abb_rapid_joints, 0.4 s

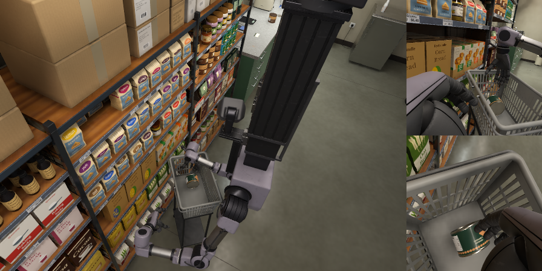R joints 1 -1 102 -1 -105 119, 405 -262 908, 27 52 -81, -41 -70 -59, 96, tips 15 -18 120, 27 112 121, 5 113 122, -17 112 119, -41 107 99. L joints 10 23 76 -97 98 134, 384 184 1021, -52 -47 -71, -56 82 -14, 83, tips 15 2 124, 25 -95 126, 5 -95 126, -15 -96 122, -38 -93 108. Torso joints 607. Base. Camera 95 835 2525, 13 -66 -74, -95 -29 8
T_ROB_R: MoveAbsJ [0.7,-0.5,102.5,-0.9,-104.9,119.5], vmax, fine, tool0;
T_ROB_R: g_MoveTo 96.0;
T_ROB_R: Set_thumb [15.1,-18.3,119.6];
T_ROB_R: Set_index [26.6,111.5,120.8];
T_ROB_R: Set_middle [5.0,112.8,121.9];
T_ROB_R: Set_ring [-16.7,112.3,118.6];
T_ROB_R: Set_little [-40.9,107.3,99.3];
T_ROB_L: MoveAbsJ [10.3,22.9,76.2,-97.3,97.9,134.4], vmax, fine, tool0;
T_ROB_L: g_MoveTo 82.6;
T_ROB_L: Set_thumb [14.8,2.2,124.5];
T_ROB_L: Set_index [24.9,-95.4,125.6];
T_ROB_L: Set_middle [5.0,-95.4,125.5];
T_ROB_L: Set_ring [-15.2,-96.0,122.0];
T_ROB_L: Set_little [-37.7,-92.6,107.7];
Set_torso [607.2];
Set_base [0.0,0.0,0.0];

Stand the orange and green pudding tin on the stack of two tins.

T_ROB_R: MoveAbsJ [1.9,-3.5,94.6,-10.1,-106.3,132.4], vmax, fine, tool0;
T_ROB_R: Set_thumb [15.1,-17.8,119.5];
T_ROB_R: Set_index [26.8,111.0,120.7];
T_ROB_R: Set_middle [5.0,112.5,122.6];
T_ROB_R: Set_ring [-17.0,111.8,118.7];
T_ROB_R: Set_little [-41.3,107.2,99.3];
T_ROB_L: g_MoveTo 82.2;
T_ROB_L: Set_thumb [14.9,2.6,124.6];
T_ROB_L: Set_index [24.9,-95.1,125.4];
T_ROB_L: Set_middle [5.0,-95.1,125.4];
T_ROB_L: Set_ring [-15.1,-95.4,122.0];
T_ROB_L: Set_little [-38.0,-94.4,106.9];
Set_base [0.0,-0.1,0.0];
